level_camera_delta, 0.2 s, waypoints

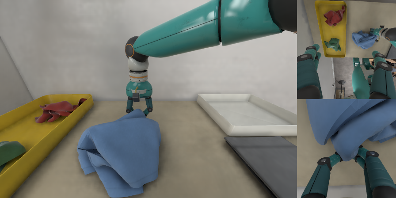R -32 241 339, 0 100 0, -100 0 -1, 0, tips 0 -5 146, 12 11 147, -12 11 147. L -298 -185 308, 0 100 0, 100 0 0, 126, tips 0 75 145, 12 -74 147, -12 -74 147. Base. Head 0 26. Camera 291, 0 43 90, 100 0 0

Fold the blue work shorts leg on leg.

R504477500500501500500t500529481i500476488m500475487 L500502501500500500500 B499500500
